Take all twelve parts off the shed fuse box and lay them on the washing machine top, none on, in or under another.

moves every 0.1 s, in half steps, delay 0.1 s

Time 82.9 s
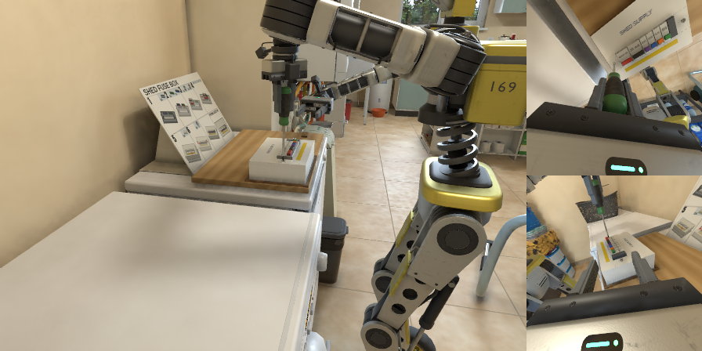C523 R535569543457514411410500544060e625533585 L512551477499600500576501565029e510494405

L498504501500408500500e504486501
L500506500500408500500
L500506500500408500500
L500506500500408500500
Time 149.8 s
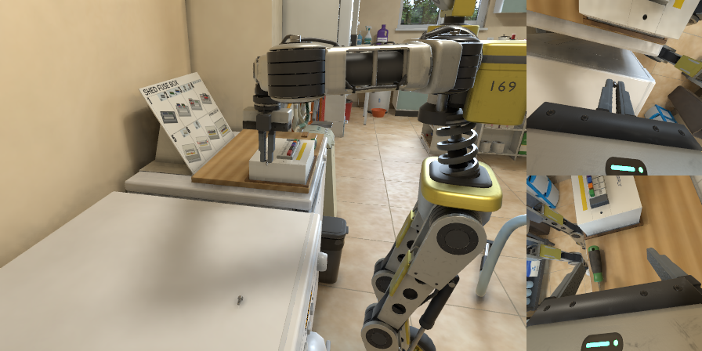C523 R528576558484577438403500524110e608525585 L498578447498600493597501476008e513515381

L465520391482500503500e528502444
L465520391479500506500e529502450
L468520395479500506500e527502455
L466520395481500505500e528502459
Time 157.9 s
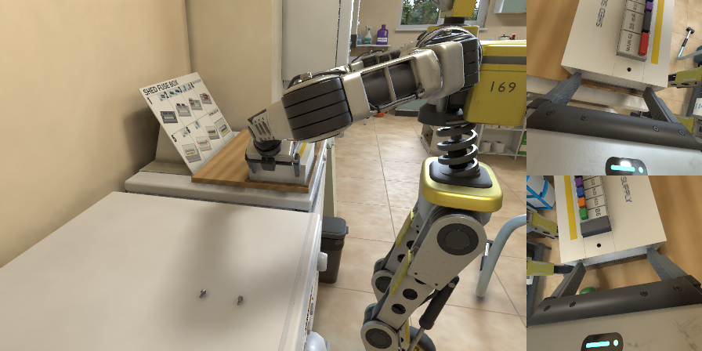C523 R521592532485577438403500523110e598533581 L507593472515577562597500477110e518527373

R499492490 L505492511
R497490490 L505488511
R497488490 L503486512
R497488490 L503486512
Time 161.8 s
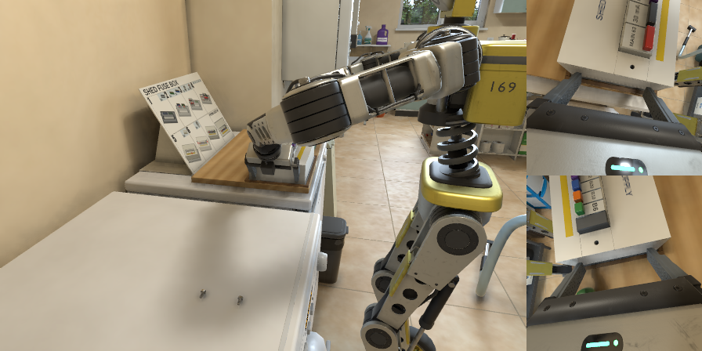C523 R521595532485578439403500524110e597534580 L506596472515578561597500477110e518528374

R497492482 L504490515
R497492482 L504490515
R497492482 L504490515
L504492515
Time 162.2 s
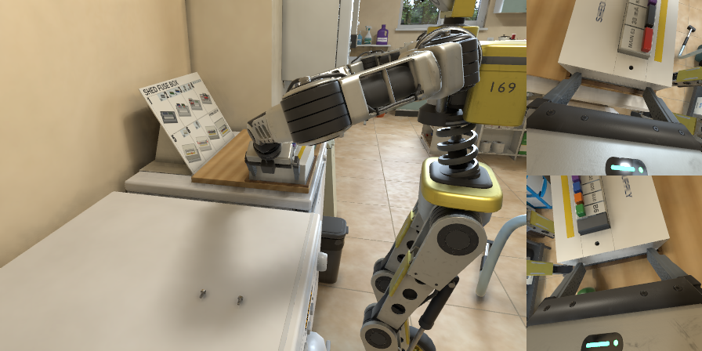C523 R521594532485578439403500524110e597533581 L507595472515578561597500477110e518528373

R497494482 L504492515
R497494482
hold
hold
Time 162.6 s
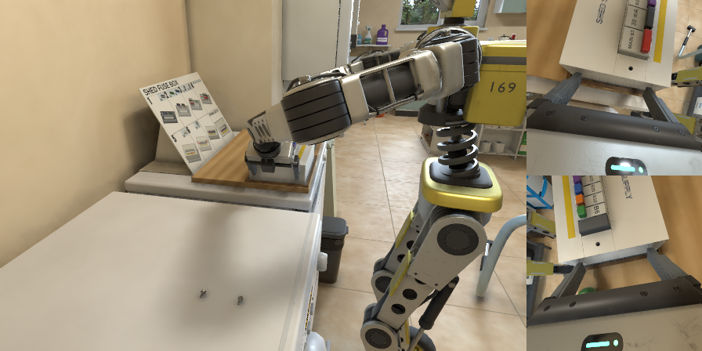C523 R521594532485578439403500524110e597533581 L506594472515578561597500477110e518528373

hold
R498496484
R498496486 L506494513
R499496488 L505494509506498498500
R498494492 L504492505
R499488496499498502500 L501488502503496497500
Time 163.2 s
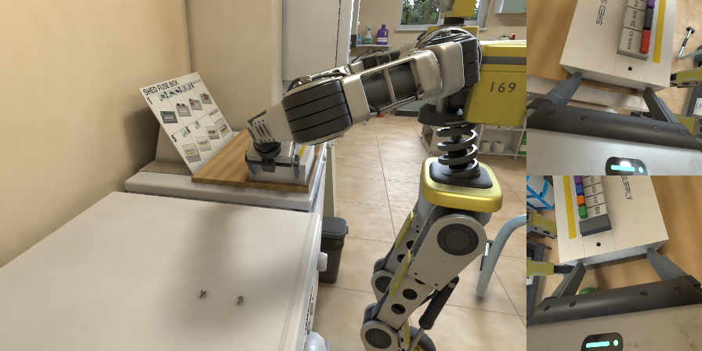C523 R521593532485577438403500523110e597533581 L507593472515577562597500477110e518528373

R501482502499494504500 L499480496501494496500
R502474506500490506500 L498472492498490494500
R502468508502488508494 L497468490498486492494e504480491
R502464508505484511500 L498466492497484488500e502478493
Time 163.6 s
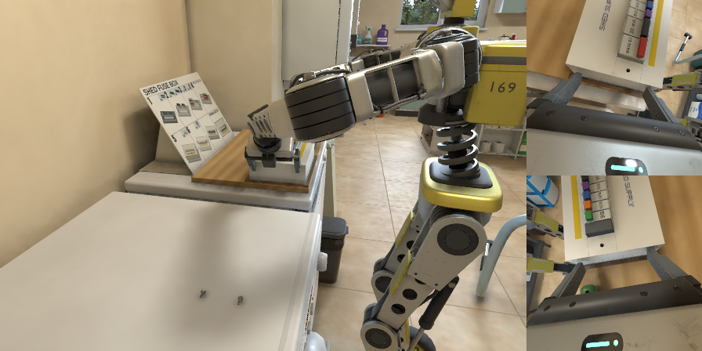C523 R521588533486577438402496517104e598531581 L506588471514577562599496483106e519525370

R502464506506480513495 L499466496494480487493
R501468502506478515500 L500468500494476485500
R499476498507476517496 L501476502493474483496
R499484496507472517500 L499484504493474481500
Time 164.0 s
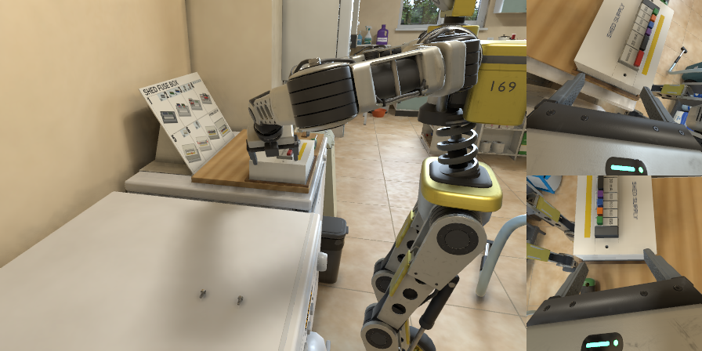C523 R522582534487578439401485501095e598528582 L506582470512578561599485500095e519521370

R498490494507470519495 L500492506493472481495
R498496492507472519500 L502498508493472481500
R500500492507470519496 L502498508493470481496
R499500490507470519500 L502500508492470479500
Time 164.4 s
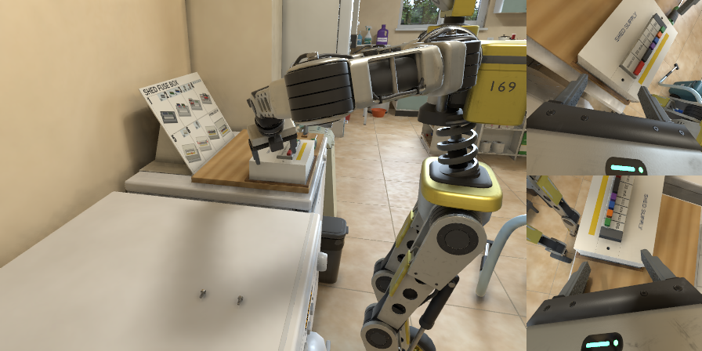C523 R521580532489580441407472478086e597528581 L506580472510580559593472522086e518520371

R497500490508470521495 L502500508492470479495
R498500492508470521500 L502500508492470479500
R498500492507470519495 L503500510493470481496
R498500492507470519500 L501500510493470481500e490490517
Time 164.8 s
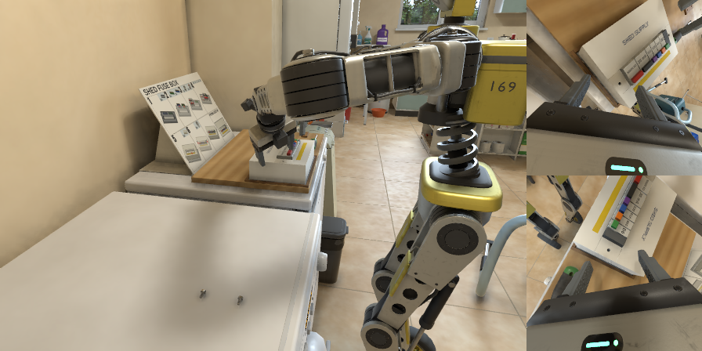C523 R521580531490582443417462459076e596529581 L507581473510582557583461541077e517519373

R498500492508470521496 L502500508492470479495e490484517
R498498492508470521500 L502498508492470479500e492488515
R497498490508470521495e493494498 L502498508493470481496e491496513
R497500490507470519500 L502500508491470482500
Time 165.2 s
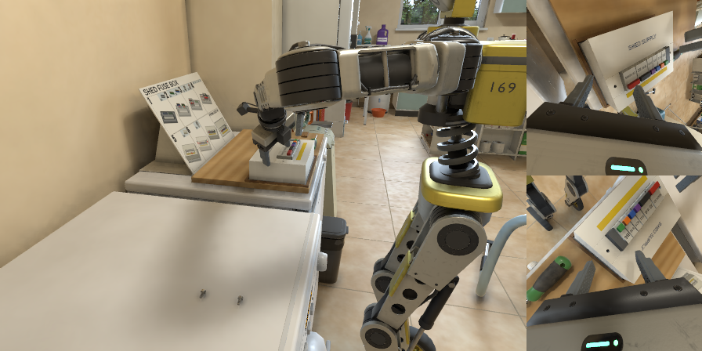C523 R520580529490584446438453438067e594529580 L507580475509584554562453562068e515517377

R498500492509472518497 L502500508492470479496
R498502492509472518500 L503500510492470479500
R498500492508470521500 L502500508493472481500
R498502492507472519500 L502502508493474483500
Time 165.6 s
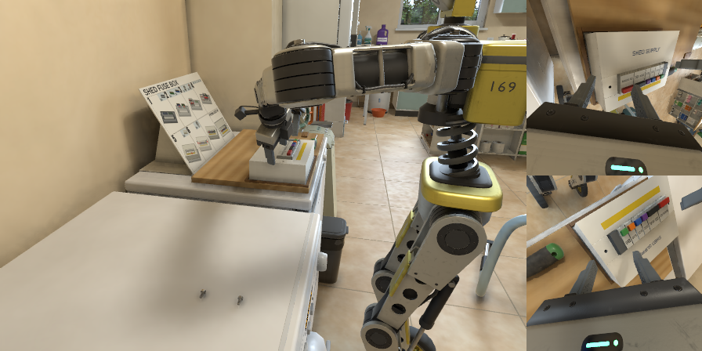C523 R520580527490586449460450423064e593529580 L508580477510585551540449577064e513516380

R498504492506476515500 L502506508493476483500
R498508492503482512500 L502510506494480487500
R498514494503486510500 L501514504495486491500
R499518496502490508500 L502516506498492494500
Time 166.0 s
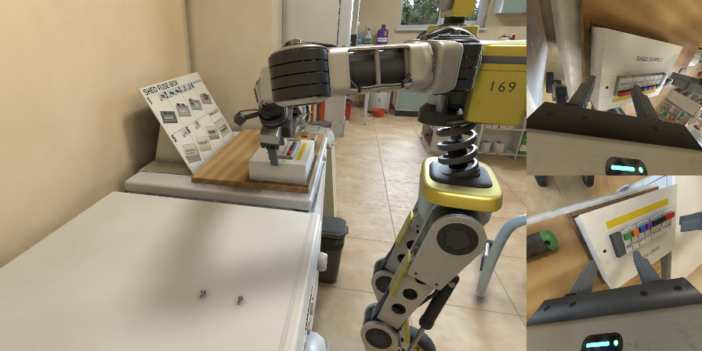C523 R519582525489586451476449417064e592530579 L508582478511586549523450583064e512516382

R499518496 L501516504499494496500
R499516498 L501516502
R500514500502500499500 L501514502
R500510500 L501510502
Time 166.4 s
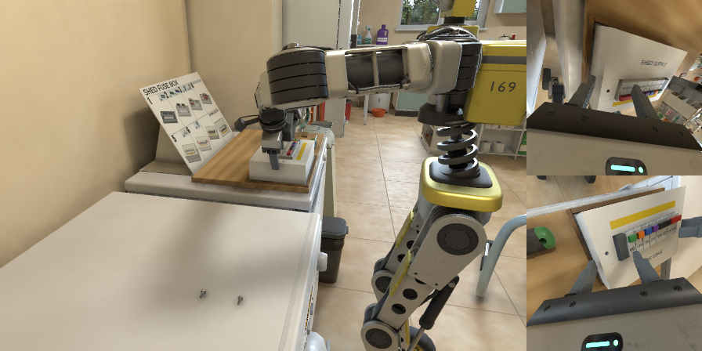C523 R519585525488586451479450416064e592531579 L509586479511587549520450584064e512518384

R499506498500500500500 L500506500
hold
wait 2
R500500500 L501500502
hold
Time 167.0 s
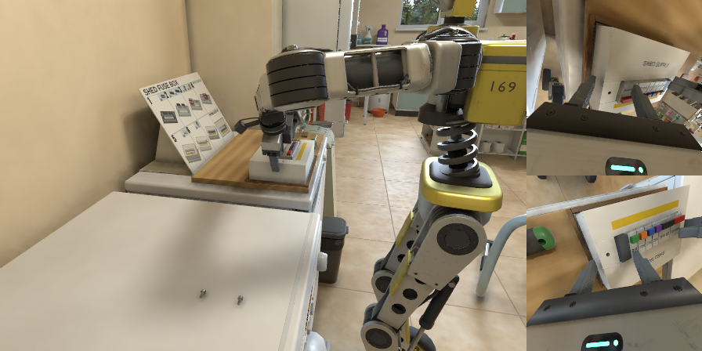C523 R519586525488586451479450416064e592532578 L509586479511587549520450584064e512518384

R499500496 L501500504
R498500494 L501500504
R498502492 L502500506
R498502492 L502500508
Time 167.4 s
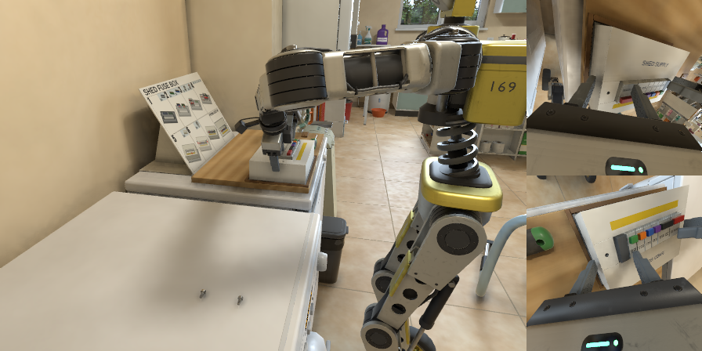C523 R519586524488586451479450416064e591532578 L509586480511587549520450584064e511518385

R498502492 L502500508
R499500490 L502502508
L503502510
R499500488
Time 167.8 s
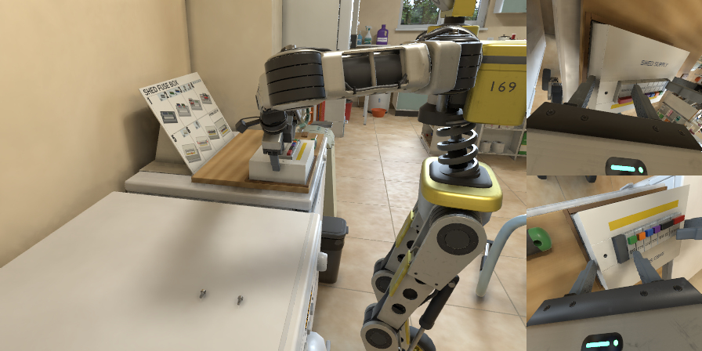C523 R519587523489587452479451415066e591532578 L509586481511587548520451585065e511518386

L503500512
hold
R497498488
R499496488 L503498512
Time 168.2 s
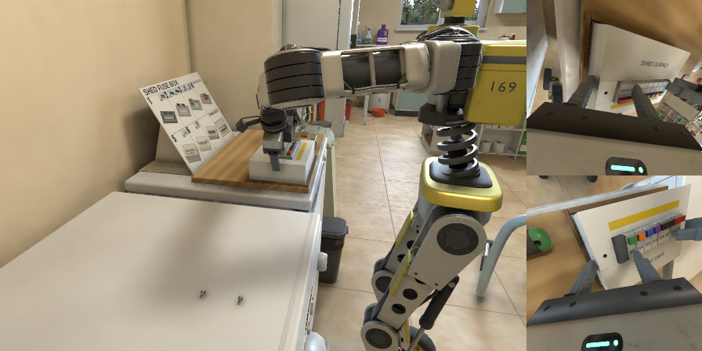C523 R519587523489588453479452415066e591531578 L509586481511588547520452585066e511518386

R499494488 L503496512
R499492488 L503494510
R497490488 L503492510
R497490488 L503490510
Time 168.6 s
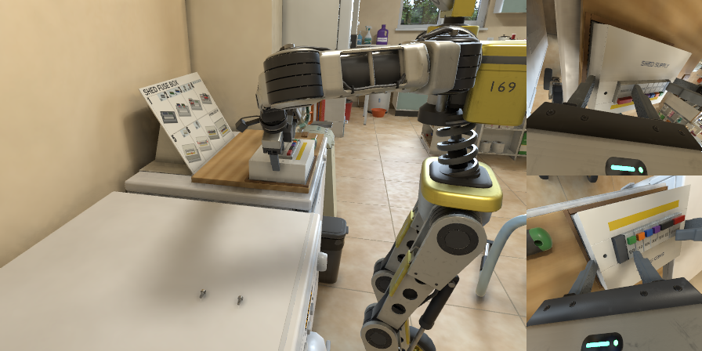C523 R519586523489588453479452415066e591531578 L509586481511588547520452585066e511518386

L503490512
R499494488
L505492509
hold
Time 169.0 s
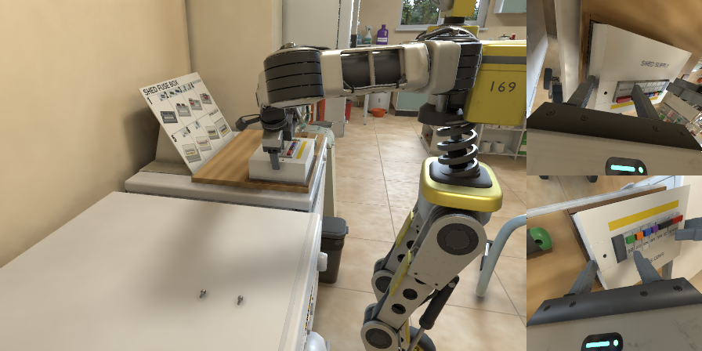C523 R519585523489588453479452415066e591531578 L509585481511588547520452585066e511518386

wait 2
L503494512
R499496488
R499494488 L503492512
R499490488 L503490510
R499488488 L503486510
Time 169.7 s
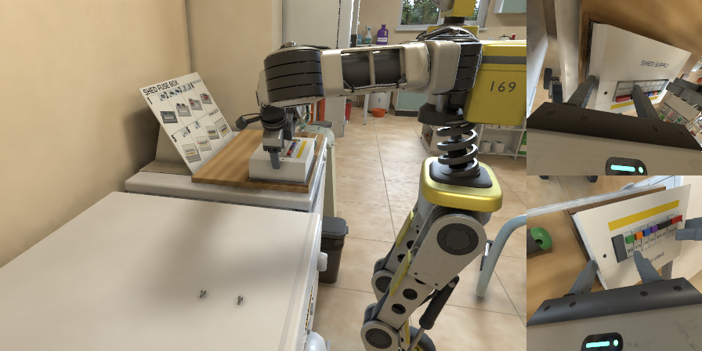C523 R519584523489588453479452415066e591531578 L509585481511588547520452585066e511517386

R499486488 L505484509
R499484488 L505482511
R499482488 L503478510
R499478488 L503476510e498488501
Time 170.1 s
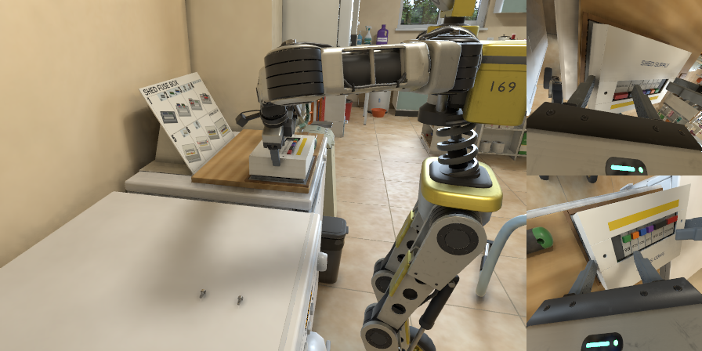C523 R519582523489588453479452415066e591530578 L509582481511588547520452585066e511517386

R499474488 L505474509
R499470488 L505470511
R499468488 L503466510
R499466488 L503464510
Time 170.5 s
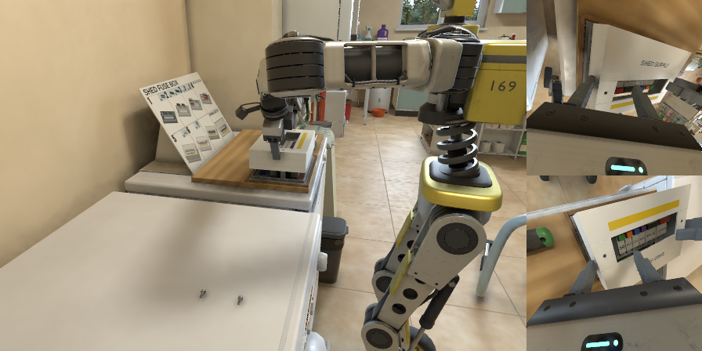C523 R519577523489588453479452415066e591527579 L509577481511588547520452585066e511513385

R499464488 L505462509
R499462488 L503460510
R499462488 L503462510
R499464488 L503466510
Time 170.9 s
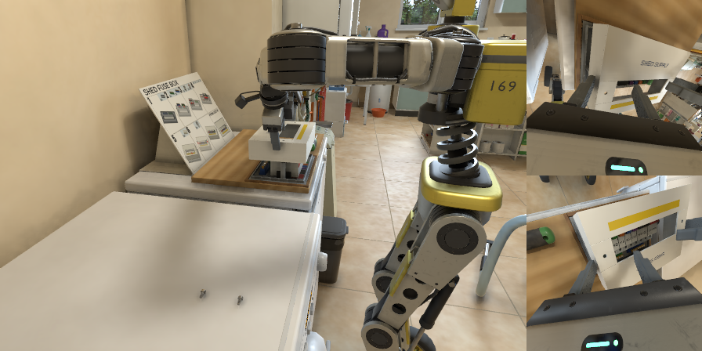C523 R519570523489588453479452415066e591525579 L509570481511588547520452585066e511510385

R499468488 L505468509
R499474488 L503472510
R499480488 L503478510
R499486488 L503484510
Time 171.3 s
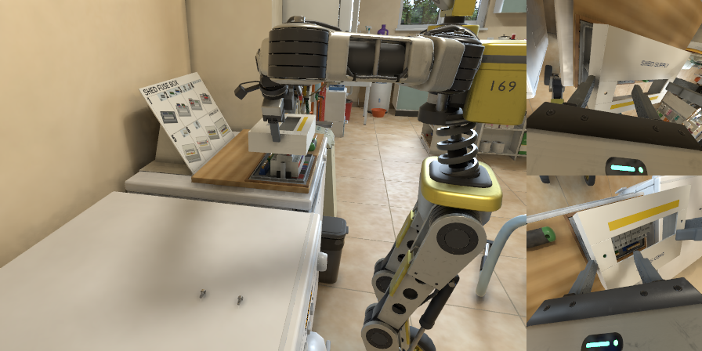C523 R519565523489588453479452415066e590523579 L509565481511588547520452585066e512509384

R499490488 L505488509
hold
hold
R499496488
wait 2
R498496484 L502496506
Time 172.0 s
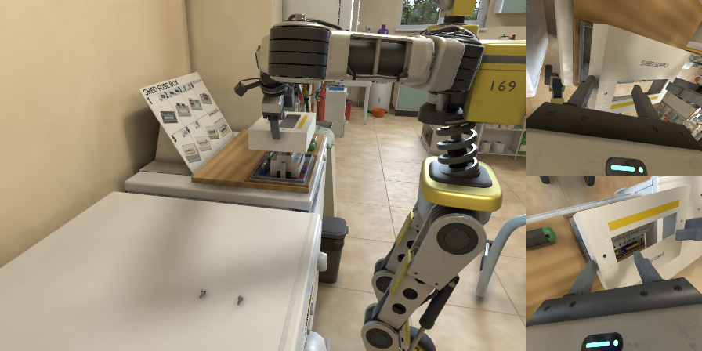C523 R519564523489588453479452415066e590522579 L509564481511588547520452585066e512508384

R496496480 L501496502
R494496471 L500496492
R492498463 L498496484
R488498451 L496494472
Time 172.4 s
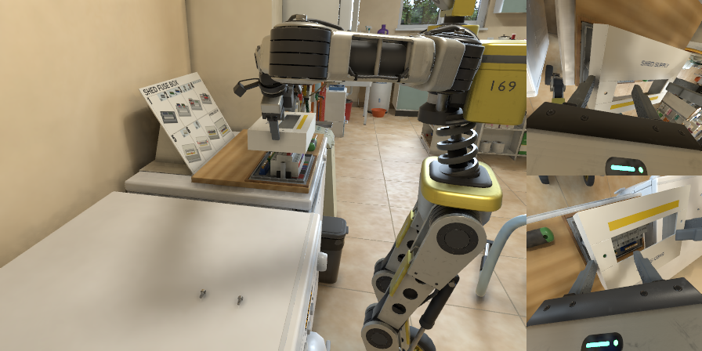C523 R518563522489588453479452415066e589522579 L508564479511588547520452585066e512508383

R488496443e473496485 L494494464
R486496435 L490496459
R485496432 L489496455
R484496430 L490496451
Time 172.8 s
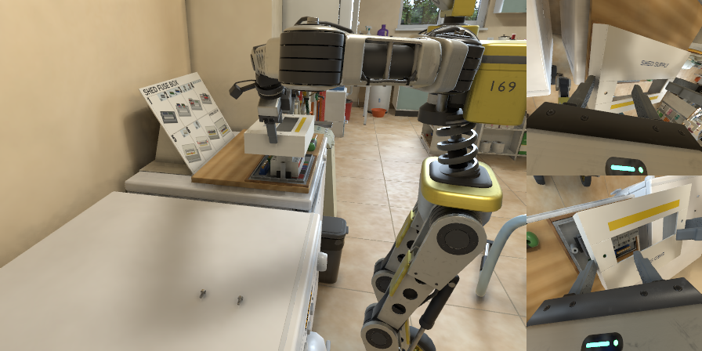C523 R516564511489588453479452415067e582522574 L506563469511588547520452585066e518510372

R486494429 L490496451e529502456
R486494429 L490496451
R484496430 L490496451
R484496430 L490496451
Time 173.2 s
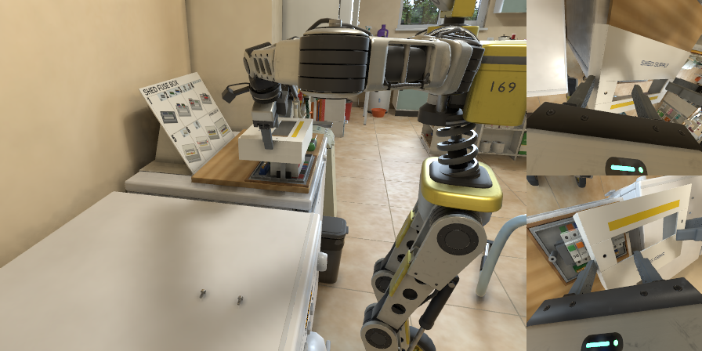C523 R513563499489588453479452415066e574521568 L503563457511588547520452585066e524511363

R484496430 L488496451
R482494430 L488496451
R484494430 L488496451
R484494430 L488496451
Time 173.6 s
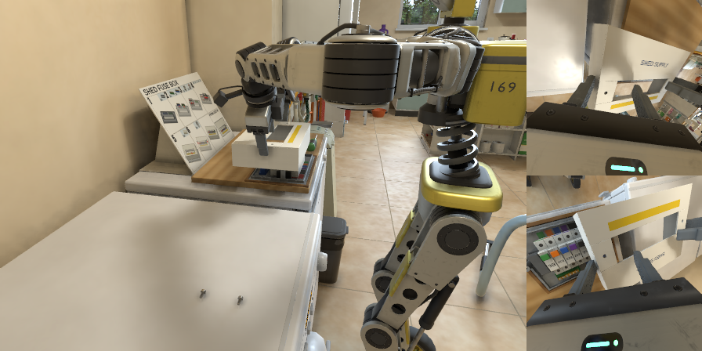C523 R510563487489588453479452415066e567521561 L500563445511588547520452585066e531513356

R484496430 L488498451
R484498430e469496457 L490500451
R486500429e471496456 L490500451
R485500432 L491502453
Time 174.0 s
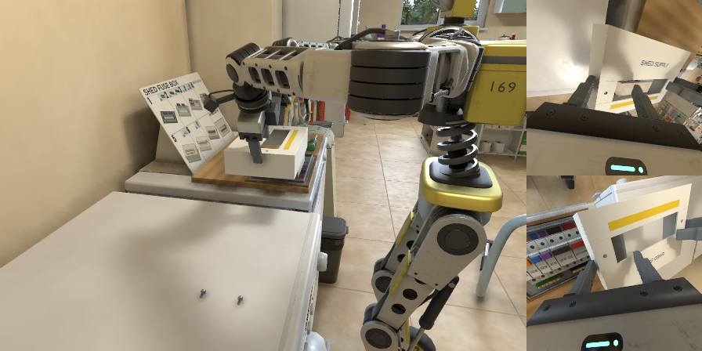C523 R507563476489588453479452415066e562520554 L497563434511588547520452585066e536513351

R485504432 L491506453
R485508432 L489510453
R487510431 L489512453
R487510431 L489514455
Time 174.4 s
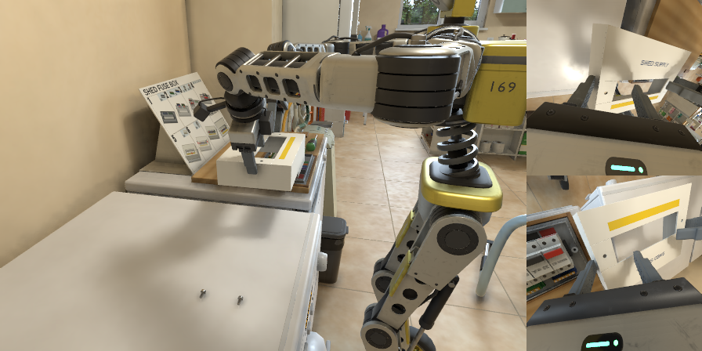C523 R503565463489588453479452415066e555521542 L494565421511587547520452585066e543515347

R487512433 L491514455
R487514433 L491514453
R485516434495500504500 L489514455
R486516435 L490518457504502499500
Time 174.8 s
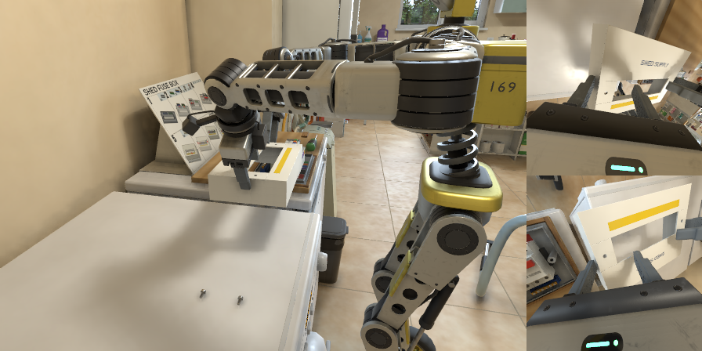C523 R501568453489588453479452415066e553522534 L491568410511587547520451585066e546515345

R488518437 L493520460
R489520441 L494520464
R490520444 L493522467
R490524451 L492526473
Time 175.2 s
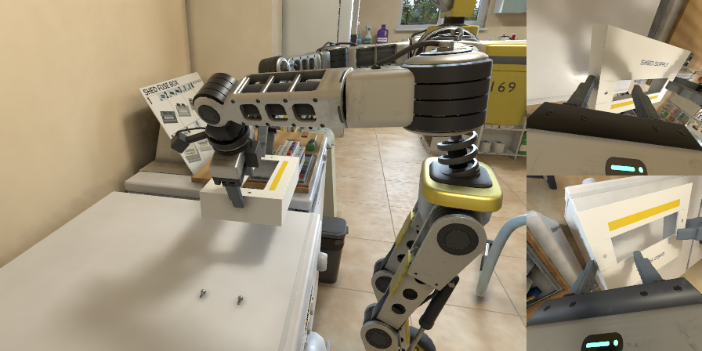C523 R498573441489588453479452415066e550524521 L489573399511587547520451585066e548516344

R491526455 L493530477
R493528460 L498532484
R494528464 L499530488
R496530470 L500530494
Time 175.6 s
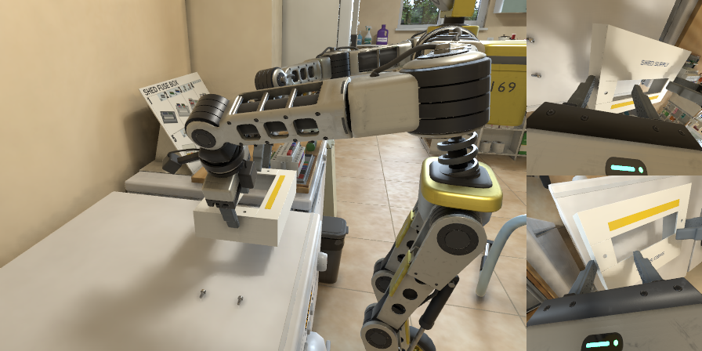C523 R496579435488588453479452415066e550527515 L487579393511587547520451585066e548516344

R497528476 L499530498
R498526480 L501530504
R499524484 L502526506
R500520485 L503522510
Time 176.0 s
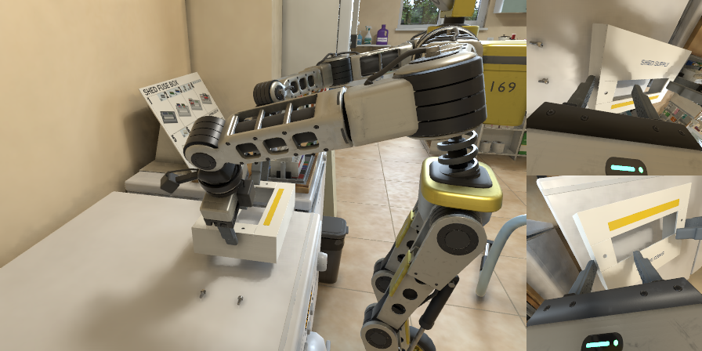C523 R495586432488588453479452415066e551531510 L486586389511587547520452585066e547517344

R501516487 L503518512
R501512489 L503514512
R501510489 L503510512
R501506487 L503506512
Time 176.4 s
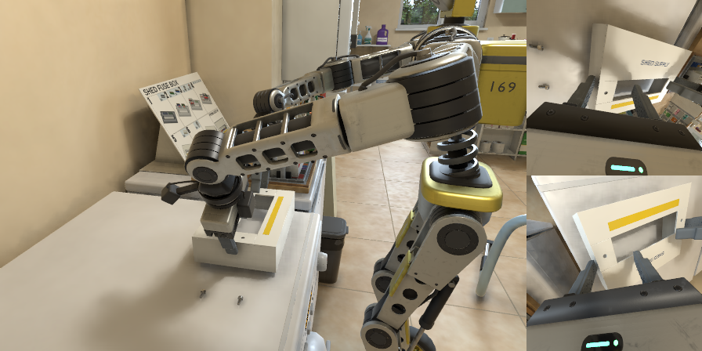C523 R496590432488588453479452415066e551532509 L486590389511588547520452585066e546517345

R501502487 L503504512
hold
R501498487 L503500512
hold
